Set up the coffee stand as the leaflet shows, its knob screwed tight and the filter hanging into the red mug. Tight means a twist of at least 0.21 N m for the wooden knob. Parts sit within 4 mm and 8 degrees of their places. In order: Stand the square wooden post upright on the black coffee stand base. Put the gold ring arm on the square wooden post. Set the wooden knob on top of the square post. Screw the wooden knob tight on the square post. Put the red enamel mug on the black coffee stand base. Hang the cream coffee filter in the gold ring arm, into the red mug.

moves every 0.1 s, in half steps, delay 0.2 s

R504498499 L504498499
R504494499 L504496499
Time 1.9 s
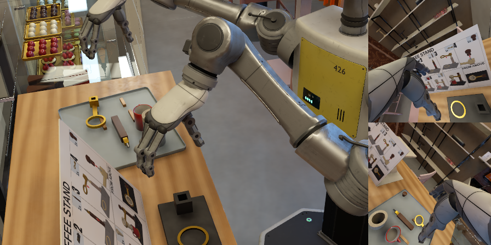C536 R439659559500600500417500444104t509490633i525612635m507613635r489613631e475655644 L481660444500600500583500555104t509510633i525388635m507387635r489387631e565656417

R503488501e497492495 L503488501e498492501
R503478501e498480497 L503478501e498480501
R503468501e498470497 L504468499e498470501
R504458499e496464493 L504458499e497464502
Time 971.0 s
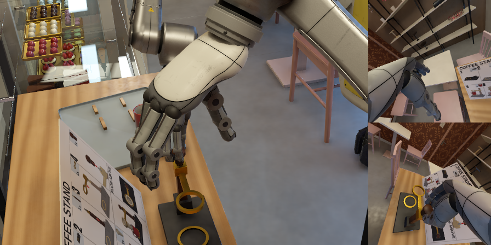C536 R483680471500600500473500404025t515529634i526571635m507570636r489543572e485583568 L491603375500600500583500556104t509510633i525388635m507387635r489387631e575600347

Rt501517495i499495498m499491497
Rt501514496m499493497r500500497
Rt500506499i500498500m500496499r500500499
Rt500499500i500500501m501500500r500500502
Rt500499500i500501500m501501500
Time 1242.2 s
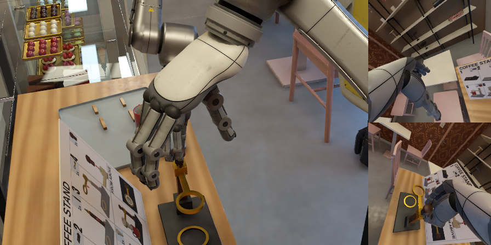C536 R483680471500600500473500404022t516532633i526570635m507570634r489543568e485583568 L491603375500600500583500556104t509510633i525388635m507387635r489387631e575600347

Rt502522493r500500497
Rt502522493r500501497
Rt502521493i499490497m499492496r500501497
Rt501511497i499495499m500496498r500500499
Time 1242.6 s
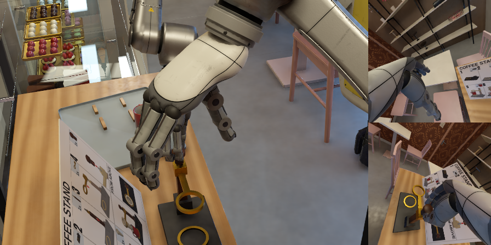C536 R483680471500600500473500404022t516532634i525569635m507570635r489544565e485583568 L491603374500600500583500556104t509510633i525388635m507387635r489387631e575600347

Rt500501500i499500500m501500500r500499502
Rt500499500i500501500m501500500
Rm500501500
Rt500500499i500501500
Rt500500499i500501500m500502500
Rt499497500i500504500m500505500
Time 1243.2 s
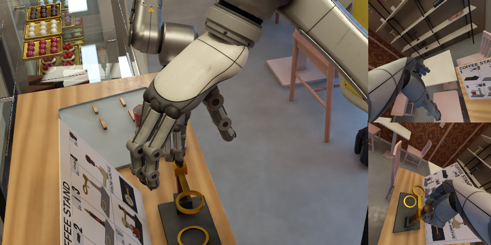C536 R483680471500600500473500404026t515529634i525571635m507572635r489543565e485583568 L491603374500600500583500556104t509510633i525388635m507387635r489387631e575600347

Rt499496500m500504500
hold
Rr500500502
Ri500501500r500500504
Ri500502500r500500505
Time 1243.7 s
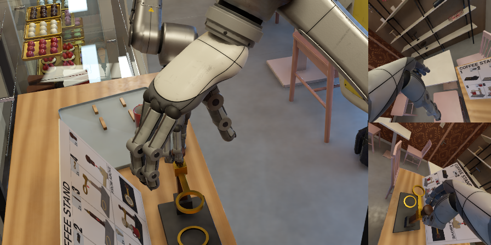C536 R483680471500600500473500404033t515526634i525574635m507576635r489543565e485583568 L491603374500600500583500556104t509510633i525388635m507387635r489387631e575600347

Rm500501501
Rt500500501
Rt500502501i500497501m500498501r500500501
Rt501504501m500495500
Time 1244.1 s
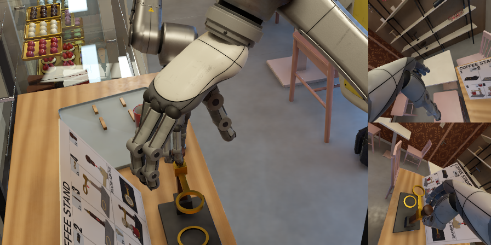C536 R483680471500600500473500404036t514525634i525576635m507577635r489543571e485583568 L491603375500600500583500556104t509510633i525388635m507387635r489387631e575600347

Rt501505500i500496500m500494500
Rt501506500i500494500m500494500
Rt501506499i500495499m500497499
Rt501515496i499492498m500494497r500501497
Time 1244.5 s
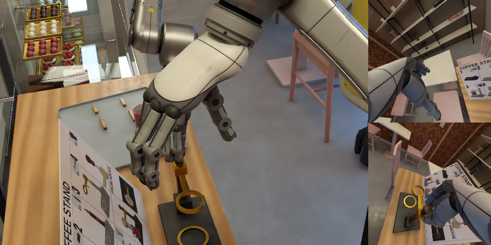C536 R483680471500600500473500404026t515529635i525572636m507571636r489543571e485583568 L491603375500600500583500556104t509510633i525388635m507387635r489387631e575600347

Rt502522493i499491497m499491496r500500497
Rt501513496i499495498m500495497r500500497
Rt500510497m500495498r500500497
Rt500509497m500496498r500500497
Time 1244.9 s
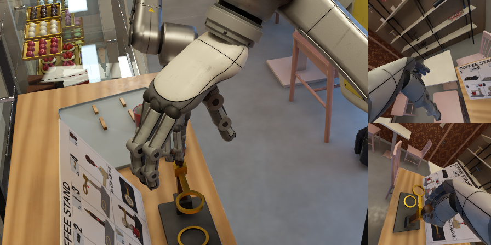C536 R483680471500600500473500404022t515532634i526570635m507570635r489543568e485583568 L491603375500600500583500556104t509510633i525388635m507387635r489387631e575600347

Rt500511497m500495498r500500497
Rt501513496m500494498r500501497
Rt501514496i499494499r500501497
Rt500507498i500497499m500497499r500500499
Rt500499500i500499500m499500500r500499502
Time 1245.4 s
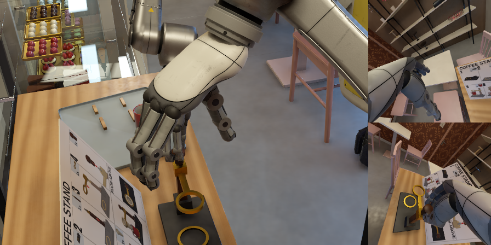C536 R483680471500600500473500404023t515531634i525569635m507570635r489544564e485583568 L491603374500600500583500556104t509510633i525388635m507387635r489387631e575600347

Ri500501500m500501500
Rt500499500
Ri500502500m500501500
Rt500499500m500502500
Rt499496500i500504500m500504500
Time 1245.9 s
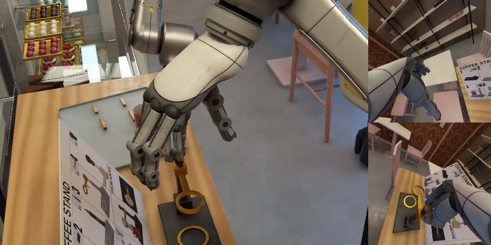C536 R483680471500600500473500404027t515529634i526571635m507572635r489543565e485583568 L491603374500600500583500556104t509510633i525388635m507387635r489387631e575600347

hold
Rr500500501
Ri500502500m500501500r500500503
Rm500501500r500500504
Rr500500504
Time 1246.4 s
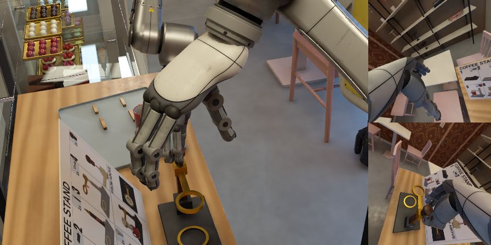C536 R483680471500600500473500404034t514525634i526575635m507576635r489543567e485583568 L491603374500600500583500556104t509510633i525388635m507387635r489387631e575600347

Ri500501500r500500503
hold
Rt501503500i500497500m500497500r500500501
Rt501505500i500496500m500496500
Ri500496500m500496500
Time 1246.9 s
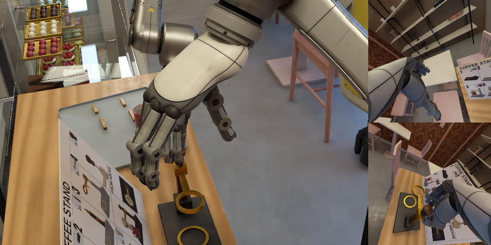C536 R483680471500600500473500404035t514525634i526576635m507576635r489543571e485583568 L491603374500600500583500556104t509510633i525388635m507387635r489387631e575600347

Rt501504500i500496500m500496500
Rt500500501i500496500m500496500
Rt500505499i500499500m500498500
Rt501514496i499496499m500495498r500500497
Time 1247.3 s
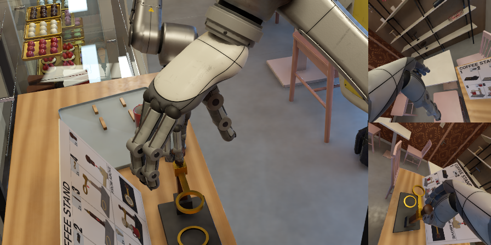C536 R483680471500600500473500404026t515529635i526570635m507571635r489543571e485583568 L491603375500600500583500556104t509510633i525388635m507387635r489387631e575600347

Rt501516495i499495498m500495497
Rt501517495i499492498m500492497r500500497
Rt501516496r500500497
Rt501516496r500500497
Rt501516495r500500497
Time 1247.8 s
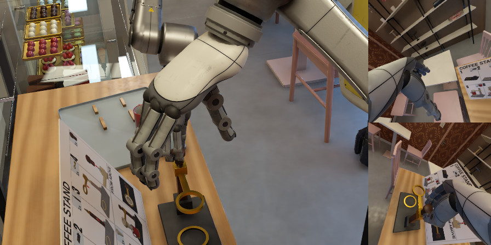C536 R483680471500600500473500404022t516532634i526570635m507570635r489543568e485583568 L491603375500600500583500556104t509510633i525388635m507387635r489387631e575600347

Rt501515495r500501497
Rt500508498i499497499m500496499r500500499
Rt500500501i500499500m500499500r500500502
Rt500499500i500501500m500501500
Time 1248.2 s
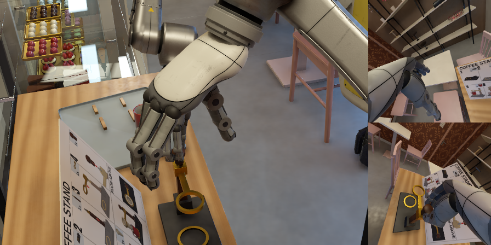C536 R483680471500600500473500404023t515531634i526569635m507570635r489544564e485583568 L491603375500600500583500556104t509510633i525388635m507387635r489387631e575600347

hold
Rt500500499i500502500m500502500
hold
Rt499496500i500505500m500505500
Rt499495500r500500502
Ri500504500r500500504
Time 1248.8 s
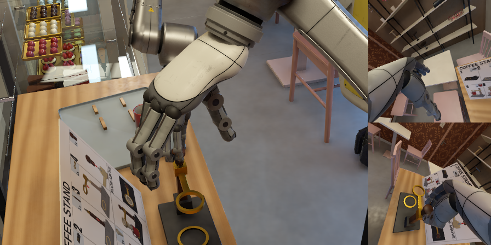C536 R483680471500600500473500404027t515529634i526571635m507572635r489544566e485583568 L491603374500600500583500556104t509510633i525388635m507387635r489387631e575600347

Rt500499500
Rr500500503
hold
hold
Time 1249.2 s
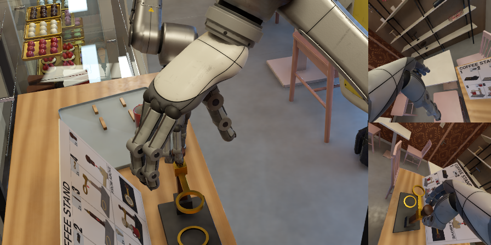C536 R483680471500600500473500404036t514525634i526576635m507576635r489543571e485583568 L491603374500600500583500556104t509510633i525388635m507387635r489387631e575600347

hold
Rt500503500i500497500m500497500
Rt501504500i500496500m500495500
Ri500496500
Rt501503500i500496500m500495500
Rt500503500i500496500
Rt500500501
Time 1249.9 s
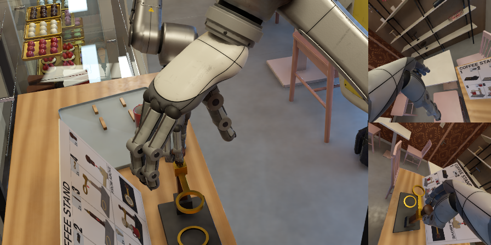C536 R483680471500600500473500404028t515528634i526572635m507572635r489543571e485583568 L491603375500600500583500556104t509510633i525388635m507387635r489387631e575600347

Rt500505499m499498499r500500499
Rt501512497i499496499m499495498r500500497
Rt501516495i499495498m499494497
Rt501513496r500500497
Rt501514497i499493498m500492498r500500497
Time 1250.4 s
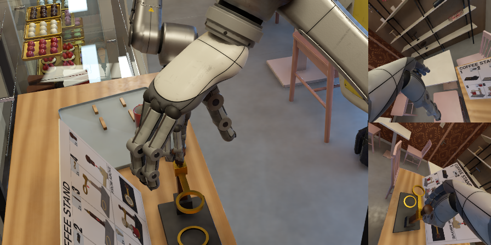C536 R483680471500600500473500404023t515531634i526569635m506570635r489544569e485583568 L491603374500600500583500556104t509510633i525388635m507387635r489387631e575600347

Rt500507498i499496499m500496499r500500499
Rt500499500i500500501m500500501r500500502
Ri500501500m500501500r500500502
Ri500501500m500502500
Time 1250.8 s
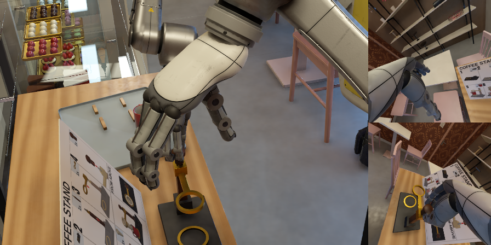C536 R483680471500600500473500404023t515530634i525569635m506569635r489544567e485583568 L491603374500600500583500556104t509510633i525388635m507387635r489387631e575600347

Rt500500499i500502500
Rt500499500i500502500m500502500
Rt499496500i500504500m500504500
hold
Ri500504500m500503500r500500501
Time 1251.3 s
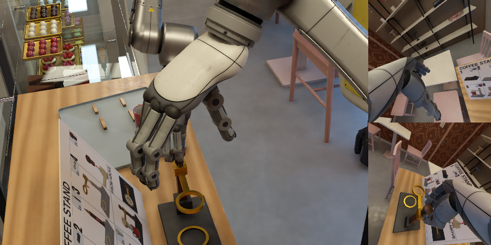C536 R483680471500600500473500404029t515528634i526572635m506573635r489544568e485583568 L491603375500600500583500556104t509510633i525388635m507387635r489387631e575600347

Rm500502500r500500502
hold
Rr500500502
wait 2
Rt500503500i500497500m501497500
Rt501504500i500495500m501495500
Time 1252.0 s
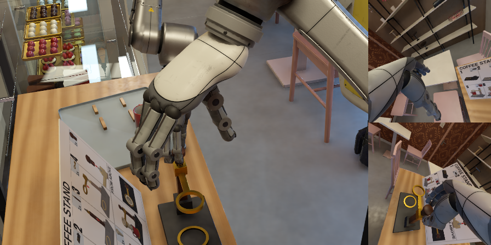C536 R483680471500600500473500404035t514525634i526576635m506576635r489543571e485583568 L491603374500600500583500556104t509510633i525388635m507387635r489387631e575600347

Rm500495500
Rt500503500i500495500m500495500
Rt500503501
Rt500500501
Rt500505499m500497499r500500499
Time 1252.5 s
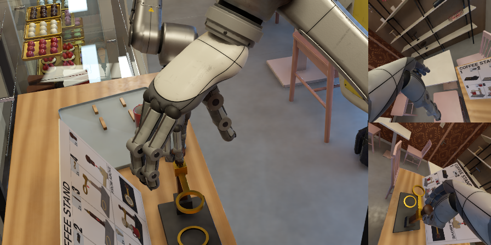C536 R483680471500600500473500404026t515529634i526570635m507571635r489543571e485583568 L491603375500600500583500556104t509510633i525388635m507387635r489387631e575600347

Rt501512496i499495498m499495497r500500497
Rt501514496m499494497
Rt501512497r500500497
Rt501515496i499492498m500492498r500500497
Rt500508498i499496499m500496499r500500499
Rt500499500i500500501m500501500r500500502
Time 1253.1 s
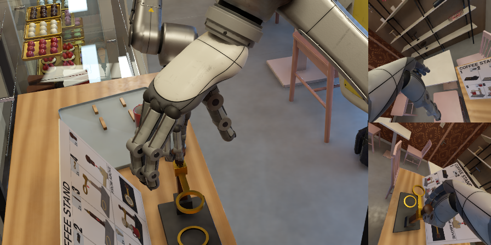C536 R483680471500600500473500404023t515531634i526569635m506569635r489544568e485583568 L491603375500600500583500556104t509510633i525388635m507387635r489387631e575600347

Ri500501500r500500502
Rt500499500i500501500m500501500
Ri500501500m500501500
Rt500499500i500502500m500502500
Rt499496500i500504500m500504500
hold
Rt500498500i500503500m500503500r500500501
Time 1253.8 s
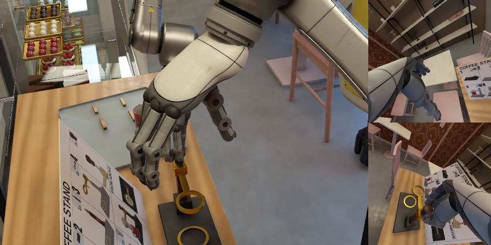C536 R483680471500600500473500404027t515528634i526571635m506572635r489544569e485583568 L491603374500600500583500556104t509510633i525388635m507387635r489387631e575600347

Ri500502500m500502500r500500502
Ri500502500
Rr500500502
Rt500499500
Rm500501500
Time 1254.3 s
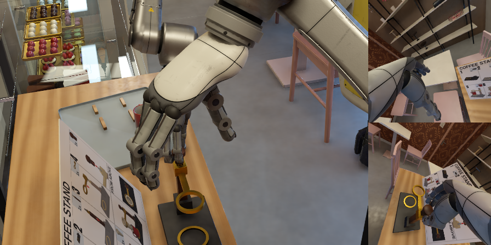C536 R483680471500600500473500404035t514525634i526576635m506576635r489543571e485583568 L491603374500600500583500556104t509510633i525388635m507387635r489387631e575600347

Rt500503500i500497500m500497500
Rt501504500i500495500m500496500
hold
Rt501503500i500495500m500496500
Rt500503500m500496500
Rt500500501
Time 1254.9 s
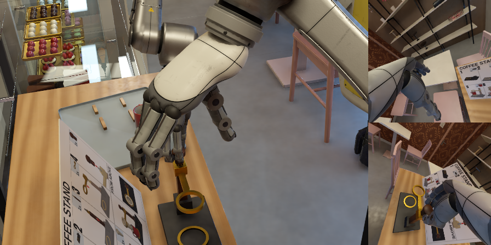C536 R483680471500600500473500404028t515528634i526571635m506572635r489543571e485583568 L491603375500600500583500556104t509510633i525388635m507387635r489387631e575600347

Rt500507498i499497499m500498499r500500499
Rt501516495i499493497m500494497r500500497
Rt502522493i498491497m500492496
Rt502520493i499491497r500500497
Rt502522493i498489497m500490496r500500497
Rt502522493r500500497
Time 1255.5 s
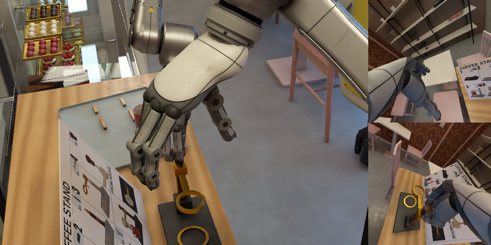C536 R483680471500600500473500404022t515531633i526569635m506569634r489544569e485583568 L491603375500600500583500556104t509510633i525388635m507387635r489387631e575600347

Rt501521494r500500497
Rt501521494r500501497
Rt501520494m500491497r500501497
Rt501510498i499495499m500495499r500500499
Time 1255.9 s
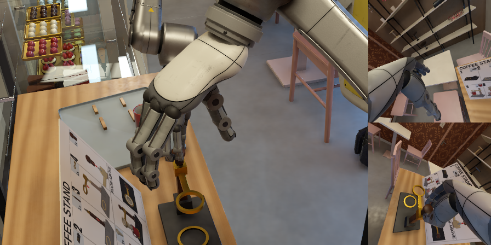C536 R483680471500600500473500404022t515531634i525569635m507569634r489544565e485583568 L491603374500600500583500556104t509510633i525388635m507387635r489387631e575600347

Rt500500499i500499500m500499500r500499502
Rt500499500i500501500m500501500
hold
Rt500501500i500501500m500501500
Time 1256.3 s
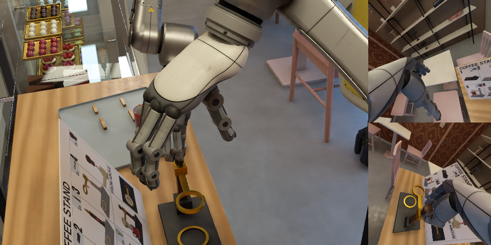C536 R483680471500600500473500404025t515529634i525570635m507570635r489543565e485583568 L491603374500600500583500556104t509510633i525388635m507387635r489387631e575600347

Rt500500499i500502500m500501500
Rt499496500i500505500m500505500
Rt499496499m500505499
Rr500500501
Rt500499500i500502500m500501500r500500503
Rm500501501r500500504
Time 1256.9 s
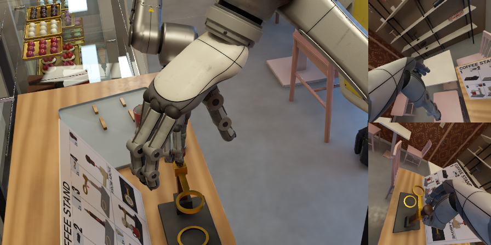C536 R483680471500600500473500404033t515525633i525575635m507575634r489543565e485583568 L491603374500600500583500556104t509510633i525388635m507387635r489387631e575600347

Rt500500501r500500504
Rr500500503
hold
Rt500502500i500497500m500497500r500500501
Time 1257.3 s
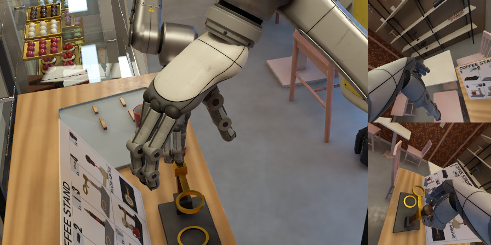C536 R483680471500600500473500404035t514525634i525576635m507576635r489543571e485583568 L491603375500600500583500556104t509510633i525388635m507387635r489387631e575600347

Rt501505500i500496500m500495500
Ri500496500
Rt501504500i500496500m500495500
Rt501504500i500496500
Rt500505499i500498499m500498499
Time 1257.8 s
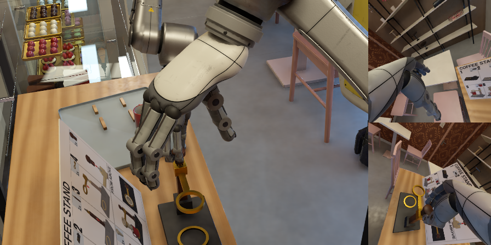C536 R483680471500600500473500404027t515529634i525572635m507571635r489543571e485583568 L491603375500600500583500556104t509510633i525388635m507387635r489387631e575600347

Rt501513496i499495498m500495497r500500497
Rt502520494i499493498m500492497
Rt501519494i499492498m500492497r500500497
Rt501519494i499491498m499490497r500500497
Rt501519494r500500497
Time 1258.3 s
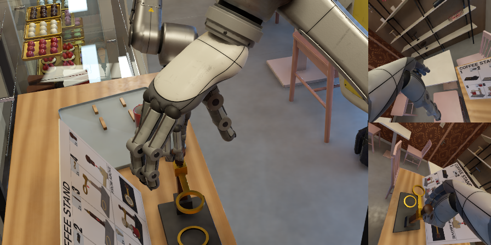C536 R483680471500600500473500404022t515532633i525570635m507570635r489543568e485583568 L491603375500600500583500556104t509510633i525388635m507387635r489387631e575600347

Rt501519494r500500497
Rt501519494r500501497
Rt501510498i499496499m500496499r500500499
Rt500501500i500501500m501500500r500500502
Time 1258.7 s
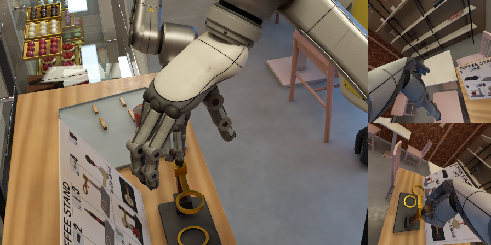C536 R483680471500600500473500404022t515531634i526569635m506569635r489543565e485583568 L491603374500600500583500556104t509510633i525388635m507387635r489387631e575600347

Rt500499500m500501500
Ri500501500
Rt500500499i500501500m500501500
Rt500500499i500501500m500501500
Rt499497500i500504500m500505500
Rt499496500m500504500
hold
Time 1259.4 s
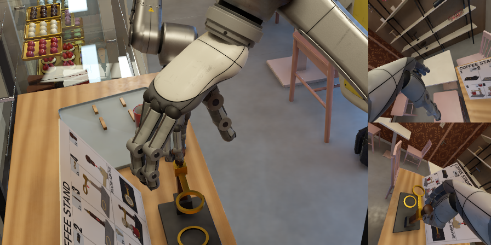C536 R483680471500600500473500404027t515529633i526571635m506571635r489544566e485583568 L491603374500600500583500556104t509510633i525388635m507387635r489387631e575600347

Rt500499500i500502500m500502500r500500502
Rr500500503
Rt500500501i500502500r500500504
hold
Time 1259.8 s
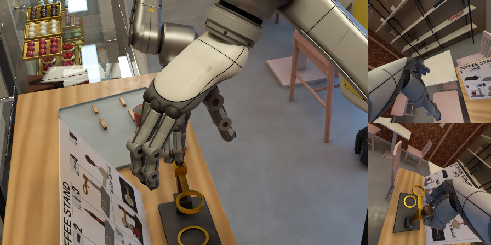C536 R483680471500600500473500404034t514525634i526575635m506576635r489544568e485583568 L491603374500600500583500556104t509510633i525388635m507387635r489387631e575600347

Rr500500502
Rt500503500i500497500m500497500
Rt501506500i500496500m500495500
hold
Rt501505500i500496500m501495500
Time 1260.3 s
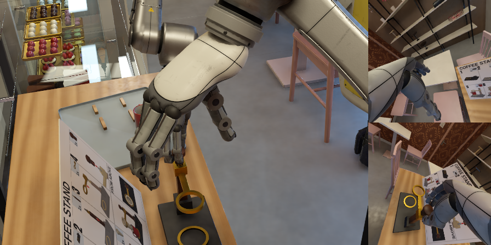C536 R483680471500600500473500404030t515528634i526574635m506574635r489544571e485583568 L491603374500600500583500556104t509510633i525388635m507387635r489387631e575600347

Rt500500499i500496500
Rt500501499i500501500m501500500
Rt501510497i499498499m499496498r500500499
Rt502520495i499494498m499493497r500500497
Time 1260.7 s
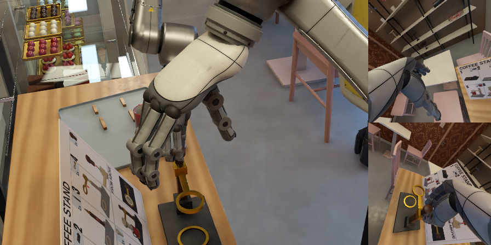C536 R483680471500600500473500404026t515529634i526571635m507571635r489544571e485583568 L491603375500600500583500556104t509510633i525388635m507387635r489387631e575600347

Rt503525492i499490497m499489495
Rt502520494i499493498m500491497r500500497
Rt502521493i499491498m500490496r500500497
Rt501515496i499494499m500493498r500500497
Rt501516495m500492497r500500497
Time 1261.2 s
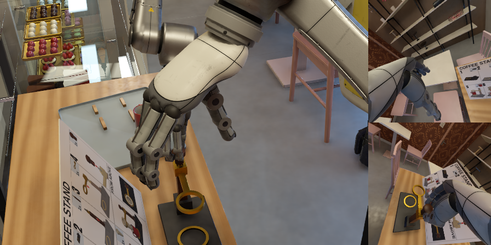C536 R483680471500600500473500404022t516532634i525570635m507570635r489544568e485583568 L491603375500600500583500556104t509510633i525388635m507387635r489387631e575600347

Rt501518495i499493498r500501497
Rt501520494m500491497r500501497
Rt501510497i499496499m500495498r500500499
Rt500499500i500501500m499500500r500499502
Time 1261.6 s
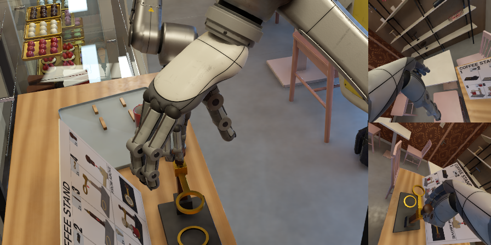C536 R483680471500600500473500404022t516532634i526570635m507570635r489544564e485583568 L491603375500600500583500556104t509510633i525388635m507387635r489387631e575600347

Rm500501500
Ri500501500
Rt500500499i500501500m500501500
Ri500502500m500502500
Rt499497500i500505500m500505500
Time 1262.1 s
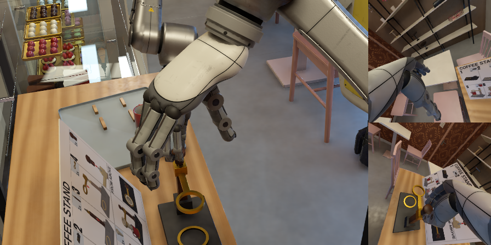C536 R483680471500600500473500404026t515529634i525572635m507572635r489543565e485583568 L491603374500600500583500556104t509510633i525388635m507387635r489387631e576600347

Rt499496500i500503500m500504500
hold
Ri500501500m500501500r500500502
Rr500500504
Rr500500505
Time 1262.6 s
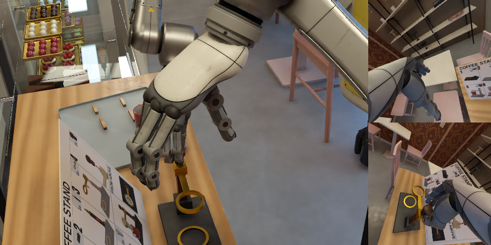C536 R483680471500600500473500404034t514525634i526575635m507576635r489543565e485583568 L491603374500600500583500556104t509510633i525388635m507387635r489387631e575600347

hold
Rr500500502
Rt500502500i500498500m500497500r500500501
Rt500503500i500496500m500495500r500500501
hold
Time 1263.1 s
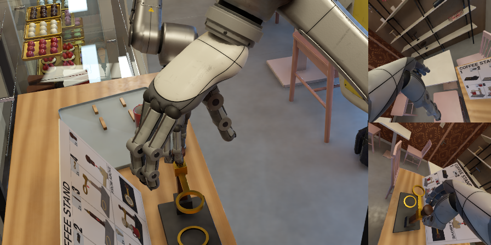C536 R483680471500600500473500404035t514525634i526576635m507576635r489543570e485583568 L491603374500600500583500556104t509510633i525388635m507387635r489387631e575600347

Rt500503500i500497500m500495500
Ri500497500
Rt500502501i500497501
Rt500501500i500501500
